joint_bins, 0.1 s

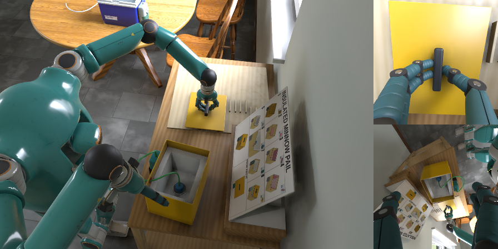R joints 95 75 -43 103 117 -102 -100, 404 -206 1223, 11 29 -95, -94 35 0, 126, tips 0 -75 146, 12 74 147, -12 74 147. L joints 93 67 -111 77 -82 64 28, 513 439 861, -1 21 -98, 100 3 0, 15, tips 0 20 146, 12 -12 147, -12 -12 147. Torso joints 484. Base. Camera 582 -563 1942, -10 63 -77, 99 16 0

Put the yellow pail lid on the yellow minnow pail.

128 128 128 128 128 128 128 255 128 128 128 128 128 128 128 128 128 128 128 128 128 128 128 128 1 128 120 124 128 134 124 128 135 124 128 128 128 128
